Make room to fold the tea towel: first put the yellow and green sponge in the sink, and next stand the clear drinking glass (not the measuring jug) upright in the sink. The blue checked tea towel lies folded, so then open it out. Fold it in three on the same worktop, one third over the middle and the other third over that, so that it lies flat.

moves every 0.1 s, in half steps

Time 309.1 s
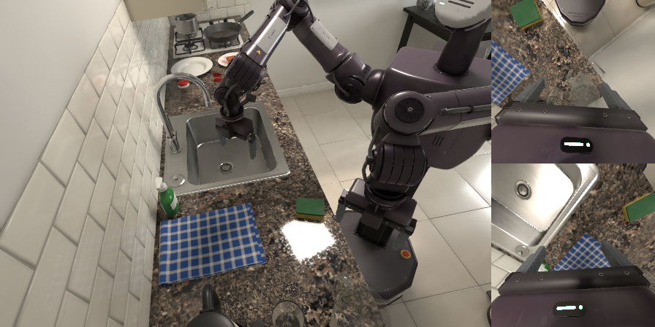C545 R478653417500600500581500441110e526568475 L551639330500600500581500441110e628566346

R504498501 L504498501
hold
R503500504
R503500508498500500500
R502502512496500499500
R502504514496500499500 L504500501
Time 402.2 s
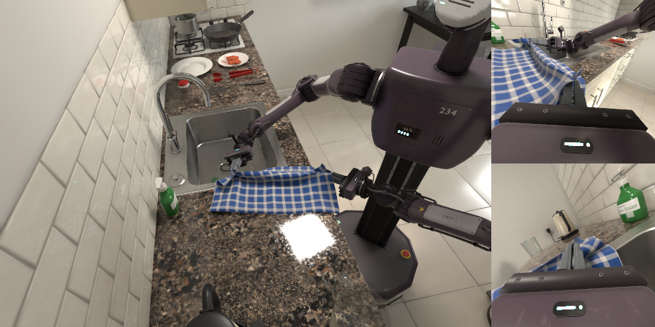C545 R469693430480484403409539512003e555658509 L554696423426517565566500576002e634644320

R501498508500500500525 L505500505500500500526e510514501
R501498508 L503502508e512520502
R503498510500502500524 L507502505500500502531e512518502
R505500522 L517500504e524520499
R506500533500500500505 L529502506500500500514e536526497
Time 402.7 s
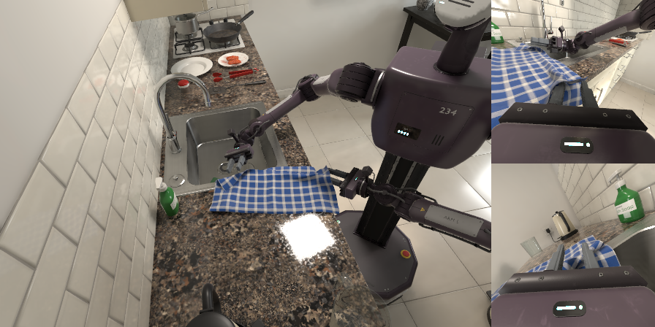C545 R469693433479484404409539513034e555657510 L555696424425517564565500576033e638649320

R505500542 L538502509e542528497
R505498542500500502504 L541500507500500500504e546526496
R505492540506500501500 L542494495498500500500e553516491
R506478533512500500503 L542488478498500498500e560498484
R509458523522500499500 L538474449497502496500e562460468
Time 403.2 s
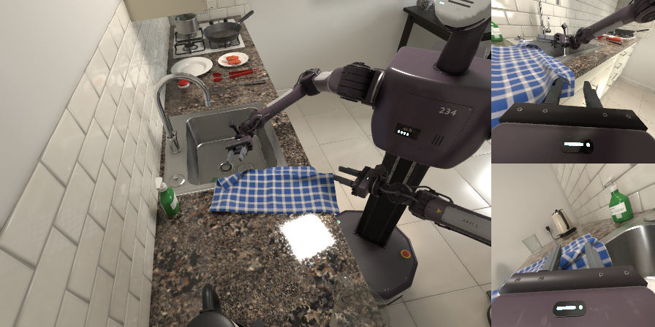C545 R470691444479488403409538515046e558651514 L566696423425518564565500576041e653654318

R512442513532500498503 L528460420495502495500e565428459
R514440502536500497500 L518454407493500493500e580426465
R518446496536498499505 L510454404493498491500e577426476
R521458489534496502500 L501456403493496491500
R526472482535496503506 L493456404493494491500
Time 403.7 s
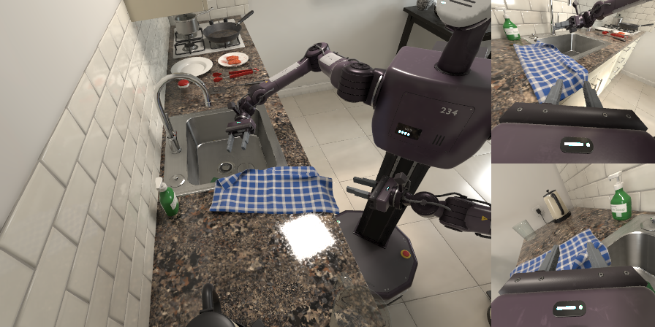C545 R474677444481521404409533526054e562629522 L570684397426528562564500577041e673633309

R529482478535494505500 L489456405492494489500
R533488473535492505507 L489458405491494489500
R536494467535492505500e496450499 L489458403491494489500
R538498465535492505506e494460497 L490460409493494491500
R538502465533492506500 L495474446495496495500
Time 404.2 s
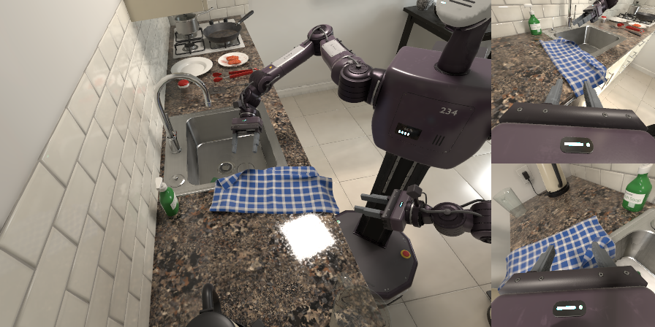C545 R482675436485552416406519529073e563613523 L566672371426539555560500580041e685617310

R539508463533492506508 L500492484
R541516460535492505500
R543522456535492505510
R546532450535490507500
R546540448535490507509e428498473
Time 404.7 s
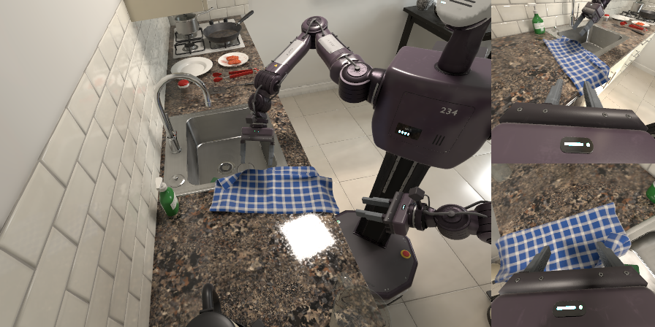C545 R493681424487576437403504525091e553605519 L566672369426541554559500581041e685616310

R546544448535492505500e412510463
R542542452533494506500e407512456
R526526470519496504500e439510468
R511506491
hold
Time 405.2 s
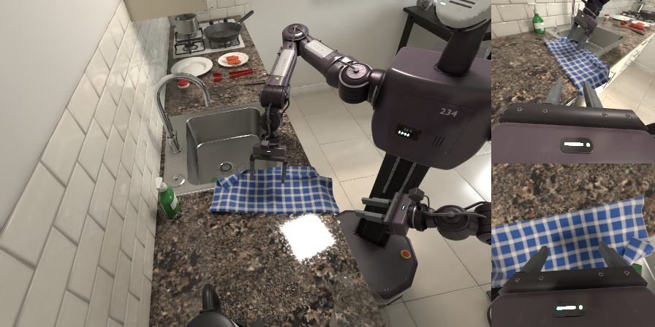C545 R501689413487588454402496520100e537607512 L565672368426541554559500581041e685616310

hold
hold
hold
R502500498 L502500498
hold
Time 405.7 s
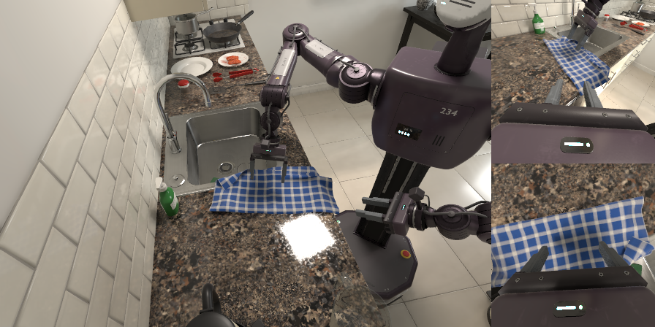C545 R501689413487588454402496520100e537607512 L566672369426541554559500581041e685616310

hold
hold
R497502504497514504486
R491504507491530507471
R489502509487536508500
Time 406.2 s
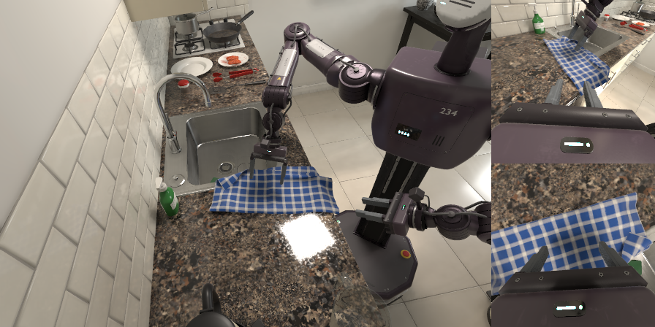C545 R499690414480586453405494531100e539606513 L566672369426541554559500581041e685617310

R489502511487534508460
R487504512487534508462
R487504512487534508462e517504510
R488502514487534510500e517510510
R490502513487534510477e513506508
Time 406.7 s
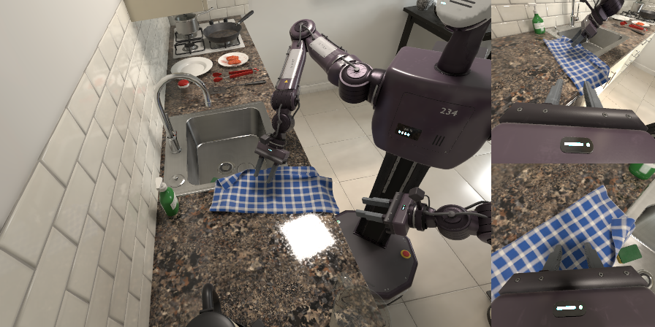C545 R495691417458578453421493561042e545606516 L566672369426541554559500581041e685617310

R490504513487534508500
R488502514489534508485e509534509 L502500500
R486500516493526507500e539578521
R493498509495514505500e558610525
R502500502496508503500e556614513
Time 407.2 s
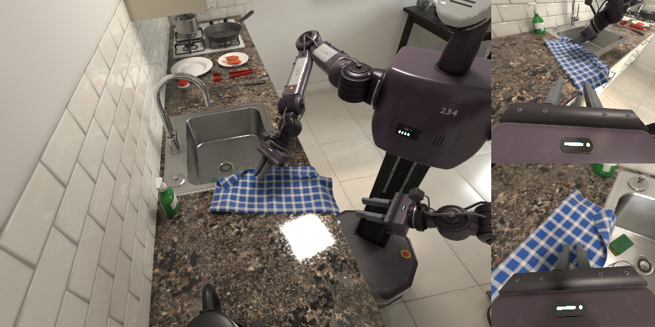C545 R492692421441571460440495580013e554621521 L565672368426541554559500581041e685616310

R502502500496508503500e551602501
R500500500496508503500e549592491
R498500502496510503500e547580488
R500500502496510503487e544570482
R497502504494516503500e537550487
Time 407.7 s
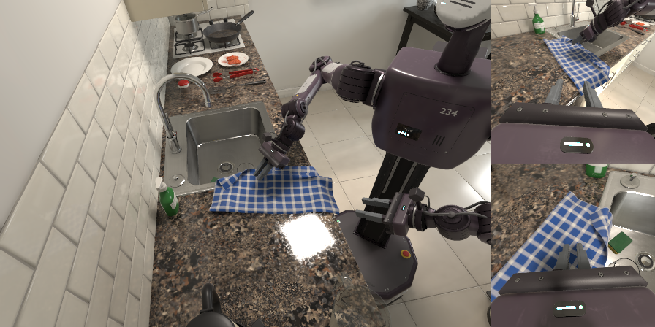C545 R491693421436568463447497585013e569646519 L566672368426541554559500581041e685617310

R489504508489526506500e516512496
R481510513491526507500e487484506
R476514515495518509500e467476506
R470516516497514508500e434454507
R468518516497514508500e383410499
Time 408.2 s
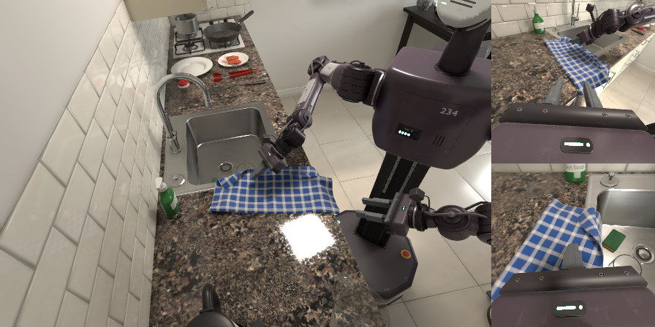C545 R485696424426561472465500594000e563642519 L566672368426541554559500581041e685617310

R462522515497516510500e347400474
R455524510497518510500e363428452
R454514506497510506500e419462464
R456502504e472482486
R461498507e487490494
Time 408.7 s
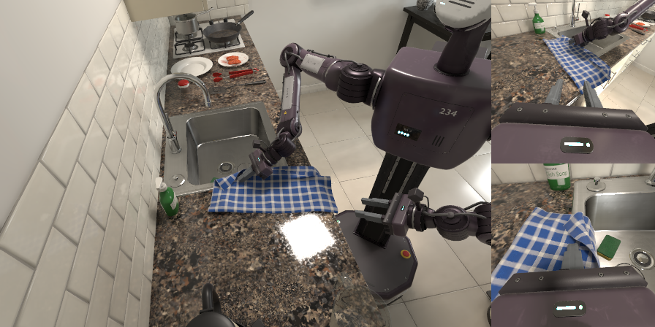C545 R474702426420556479475500597000e537625513 L565672368426541554559500581041e685617310

R461498509e487490494
R461498511e487488494
R464498517e492486497
R471498526e498484502
R480500531e505486505
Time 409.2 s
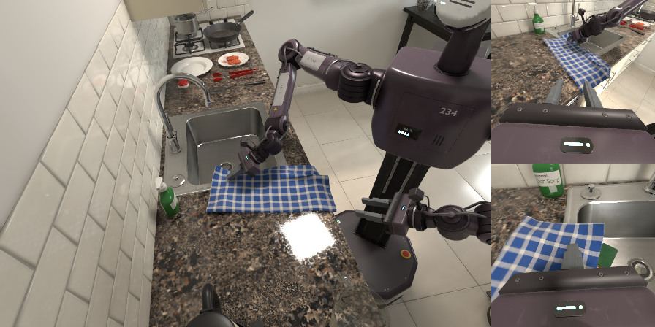C545 R462702431420556479475500597000e535621512 L565672368426541554559500581041e685617310

R482498535e507488509
R482498535e513492508
R482498535e513494510
R482498535e515496508
R483498537e516498512
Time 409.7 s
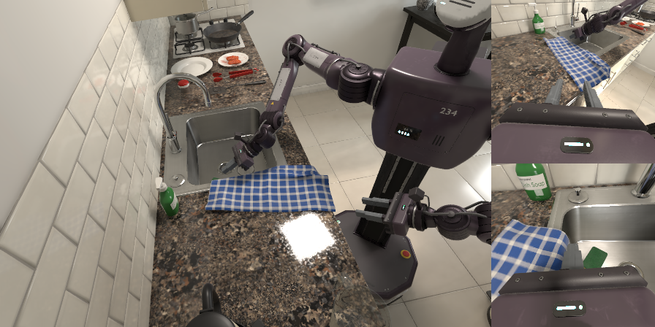C545 R457702440420556479475500597000e539618515 L566672369426541554559500581041e685617310

R487494540
R495486539502498498500
R504474534503494496500
R524452515503488490500
R542434498504484483500
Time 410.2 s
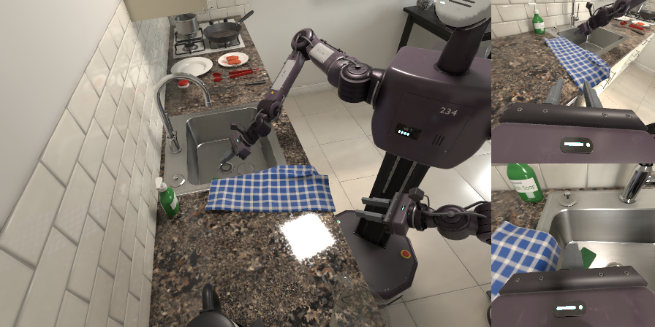C545 R457696449424560476470500595000e550614519 L565672369426541554559500581041e685616310

R552424493508482481500e554474515
R547432492508482483500e544480510 Le496496499
R530460496
R508488499501496496500
hold
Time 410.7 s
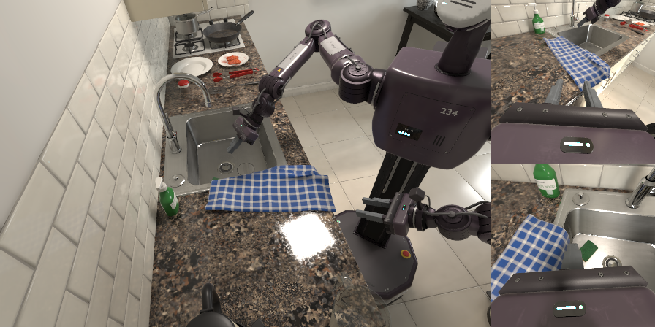C545 R465683448434570470459500591000e559609521 L566672368426541554559500581041e685616310

hold
hold
hold
R506496501
R506496503
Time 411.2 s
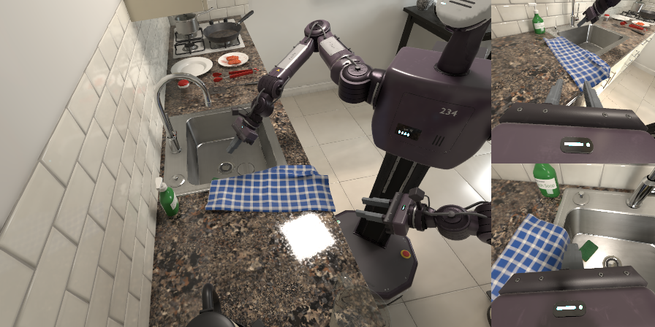C545 R465683448435570470459500591000e559609521 L566672369426541554559500581041e685616310

hold
hold
R506498497500498500516
R517504480504486497500
R530512464509472493533
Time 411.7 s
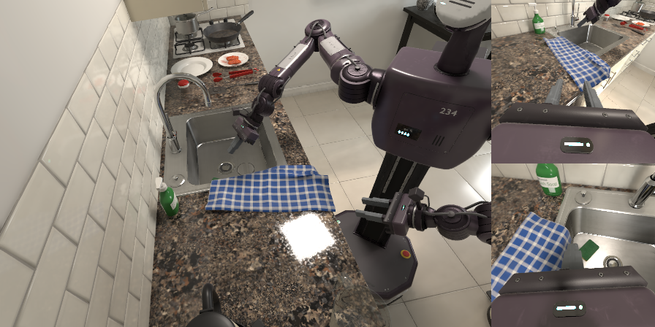C545 R467683446437571468455500589000e559609521 L566672369426541554559500581041e685616310

R535514457513468490500
R536514455513466490534
R537514457511466491500e466502490
R535514459511468491522
R537514457511466491500
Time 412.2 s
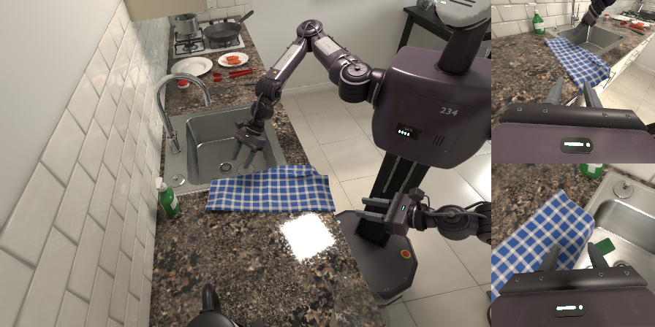C545 R475687435454579460431496572056e550607519 L565672368426541554559500581041e685616310

R537514457511466489519
R537514459511466489500
R537514459511466491518
R537514459511468491500
R535516463511470491508
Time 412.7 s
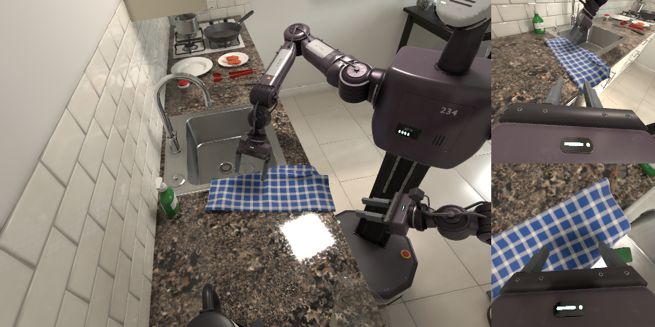C545 R486692422478588457410498543098e537608512 L565672368426541554559500581041e685616310

R530520468509476493500e456518473
R525524473505484495500
R519526479
R518528484
R518530484
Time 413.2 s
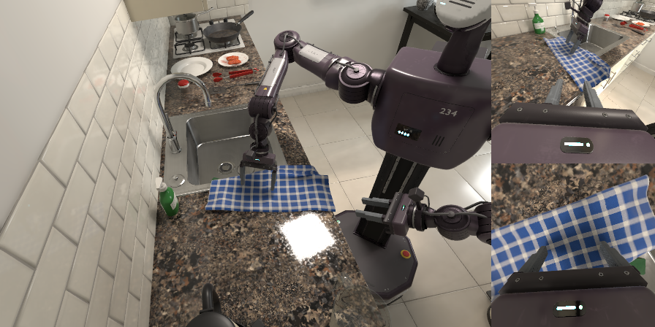C545 R492700414488591459405501531104e529611507 L565672368426541554559500581041e685616310

R516528486
R509516491
R504504497
hold
hold
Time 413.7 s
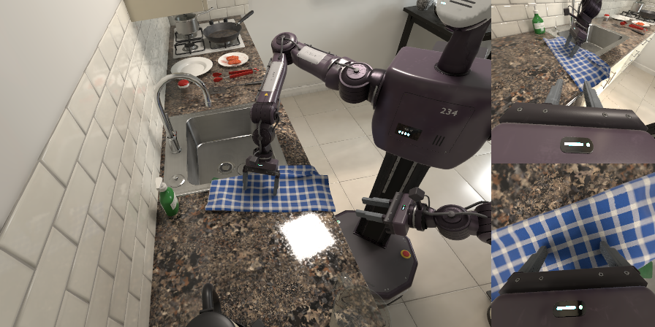C545 R493703412487590459405500531104e526611505 L566672369426541554559500581041e685616310

R497502478
R490502457
R485502448
R483502448
R485502448
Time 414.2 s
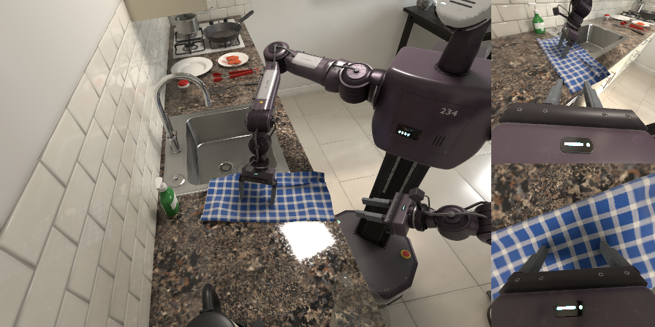C545 R489703400487590459405500531104e519616498 L566672368426541554559500581041e685616310

R485502449
R485502449
R485502449
R485502449
R485502449
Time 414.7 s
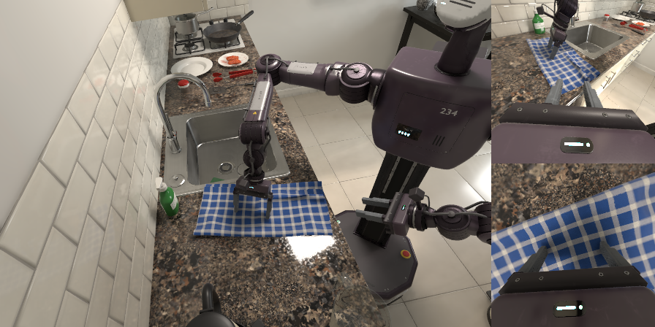C545 R485703388487590459405500531104e510621486 L566672369426541554559500581041e685616310

R487502447
R487502449
R485502449
R485500449e481508446
R486498453
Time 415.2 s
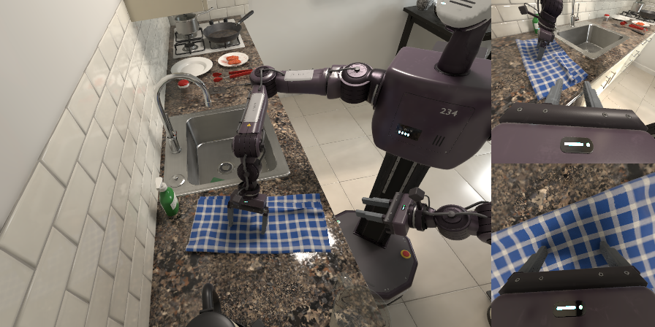C545 R480703372487591460405500531104e505625473 L566672368426541554559500581041e685616310

R489488461
R496462484
R505436507
R509426519
R509430519
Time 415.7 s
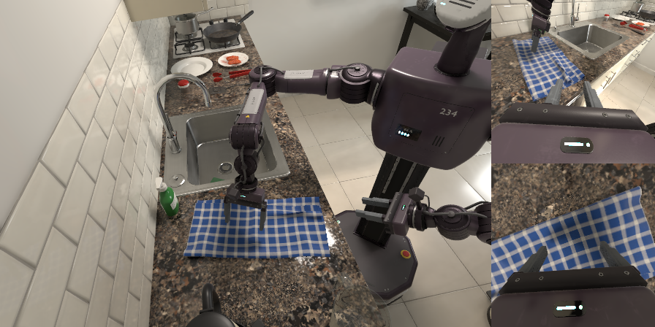C545 R480690371487590459405500531104e504623471 L566672369426541554559500581041e685616310

R505458509
R502488502
hold
R502498500
R505492505 L499500504500498498503
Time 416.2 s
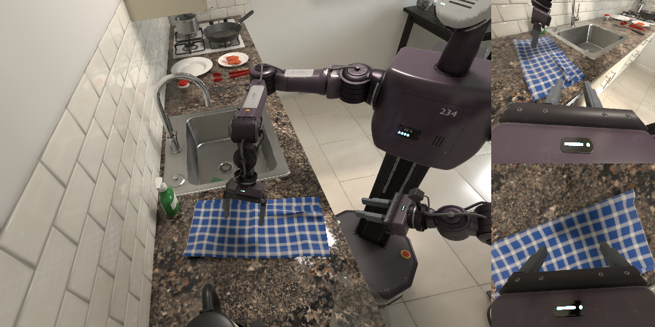C545 R479687372487591459405501531104e504622472 L565672368426541554559500581041e685616310

R504472530499500504500 L478510513497488490500
R503452556497500506500 L454522520493478481504
R503444568495500505500 L445528525491476475500
R501444568495500505500 L443528526490474473506
R503444566497500504500 L445526523490474473500
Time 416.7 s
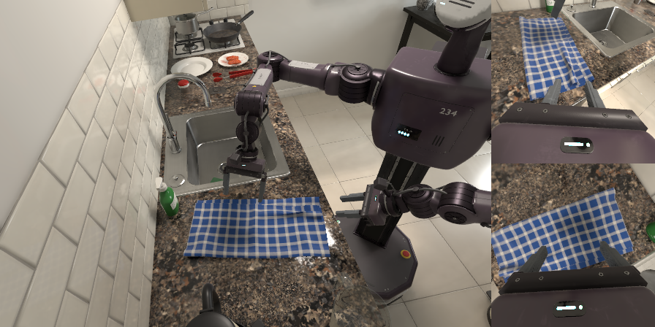C545 R480674388483588456405497531104e511618487 L552679375428559535541495591047e664613308

R504442564497502504500 L446526521490474473500e372466521
R504442564495502505500 L446524521489474475500e371470533
R505442566495500507500 L447524523489474475503e375480545
R505442568497500506500 L451526523490474473500e382482556
R504448562497500504500 L452526520491474475500
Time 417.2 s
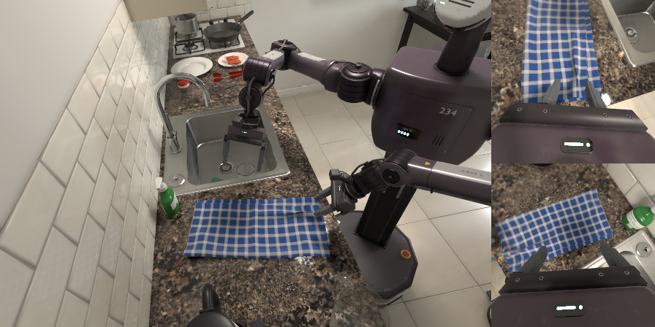C545 R481658406477585452406493532104e524616503 L536686381439579512516498599050e630607318

R505468536 L456530518493480481500
R503488510 L461536513494486487500
L469542506497492492500
L474544503
L482540502
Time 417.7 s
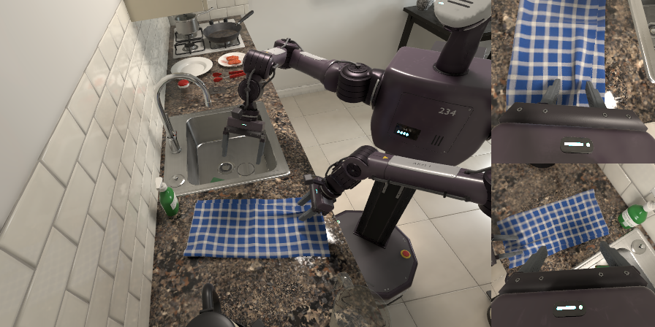C545 R480655409477585452406493532104e527616506 L526696383446584504507500600050e613611331

L490534503
L496526503
L500520500
L502510500
hold
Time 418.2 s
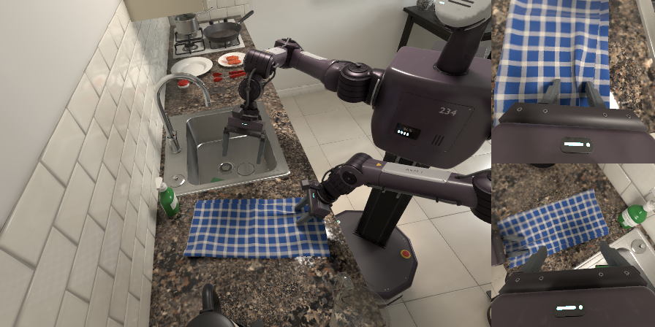C545 R481655409477585452406493532104e527616506 L524703384445584504507500600050e611615332

hold
hold
hold
hold
R502498502
hold
hold
hold
L502498500500500500500
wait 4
L504500499500500500509
hold
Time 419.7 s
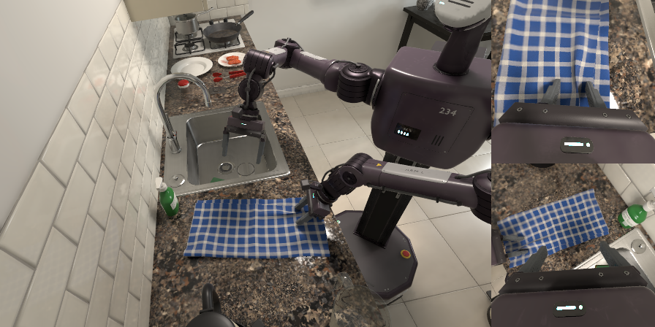C545 R480655409477585452406493532104e527616506 L524703384445584504507500600050e611615332

hold
hold
hold
L502500502
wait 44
L502500502500500500508
L504502503
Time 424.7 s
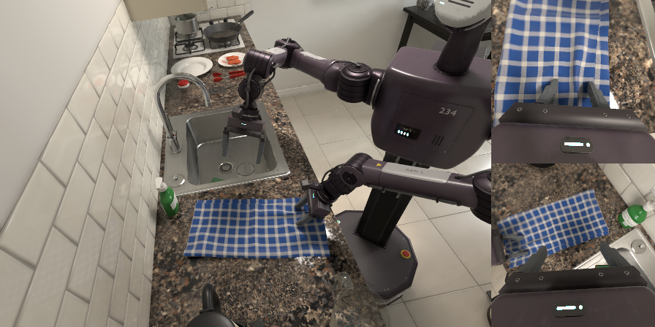C545 R480655409477585452406493532104e527616506 L524703384445584504507500600058e611615332

L505504507500500500516
L505504509
L504502512
L504504512
L504504512
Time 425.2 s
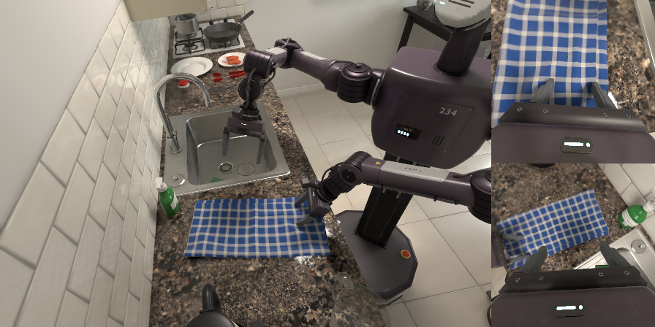C545 R480655409477585452406493532104e527616506 L524703385445584504507500600074e611615333

hold
hold
R502498500 L504500503
L504484503
L508462501
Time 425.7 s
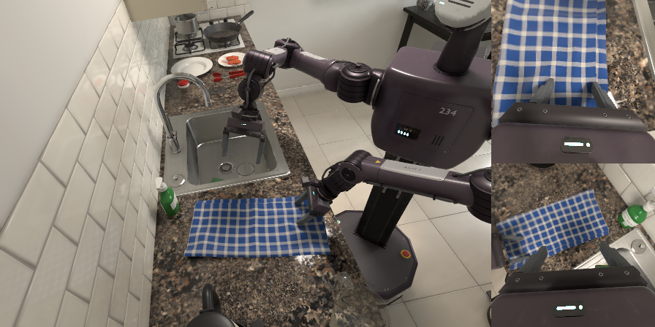C545 R480655409477585452406493532104e527616506 L525702386446584504507500600074e611615333

L526442486501504506500
L549434471501506510500
L562430464502506512500
L566432463502508514500
L568432463502508514500
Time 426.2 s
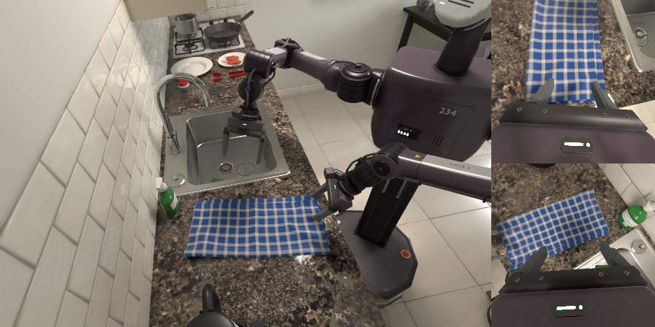C545 R481655409477585452406493532104e527616506 L537684379438578508512500599074e628605320

L567432461502508514500
L567430461502510514500e616474463
L564436465502508514500e613482473
L540460479501504508500e569492487
L513486494500502502500
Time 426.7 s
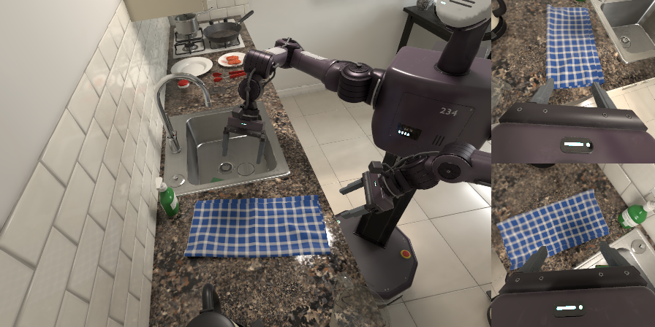C545 R481655409477585452406493532104e527616506 L553668369430570513519500598074e655600311

hold
hold
hold
hold
L508498499
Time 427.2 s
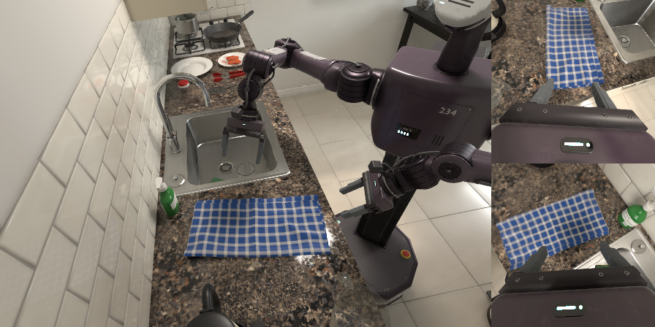C545 R480655409477585452406493532104e527616506 L553668369431571514519500598074e655600311

L508498499
hold
hold
hold
hold
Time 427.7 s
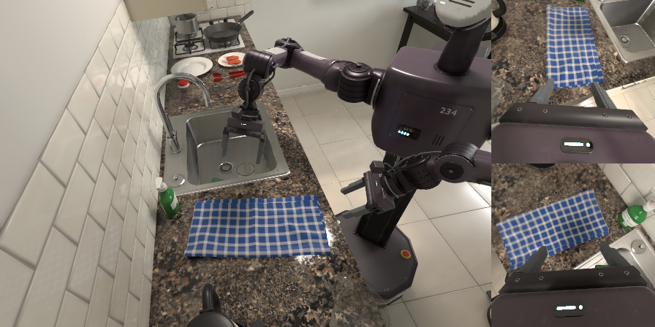C545 R480655409477585452406493532104e527616506 L553668369431571514519500598074e656600311

hold
hold
hold
hold
hold
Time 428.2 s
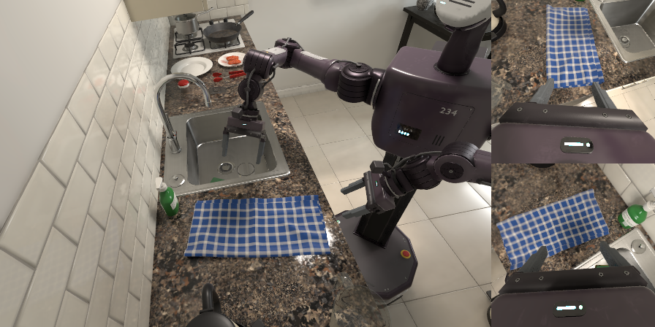C545 R480655409477585452406493532104e527616506 L553668369431571514519500598074e656600311

hold
hold
hold
hold
hold
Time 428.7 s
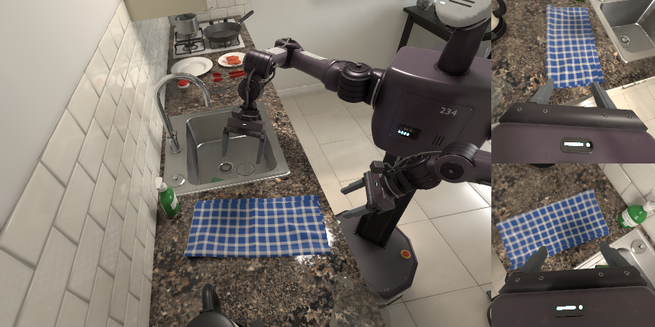C545 R480655409477585452406493532104e527616506 L553668369431571514519500598074e656600311

done
